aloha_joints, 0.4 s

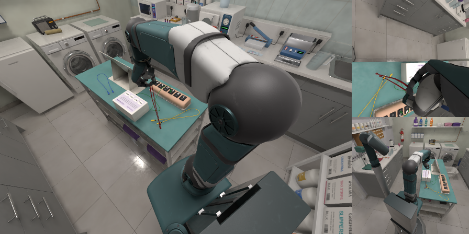R joints -2 -8 108 60 -62, 460 -6 437, 4 -53 -85, 52 73 -44, 0, tips 18 39 106, 19 51 107, 7 45 63. Torso joints 668. Base. Head -31 53. Camera 4 135 812, 52 -31 -80, -51 -86 0
[-0.041, -0.136, 1.885, 1.042, -1.089, 0.00, 0.018, 0.039, 0.106, 0.019, 0.051, 0.107, 0.007, 0.045, 0.063, 0.668, 0.000, 0.000, 0.000, -0.537, 0.926]

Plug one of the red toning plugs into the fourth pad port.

[-0.044, -0.137, 1.885, 1.043, -1.087, 0.00, 0.019, 0.051, 0.100, 0.021, 0.041, 0.101, 0.006, 0.044, 0.063, 0.668, 0.000, 0.000, 0.000, -0.537, 0.926]
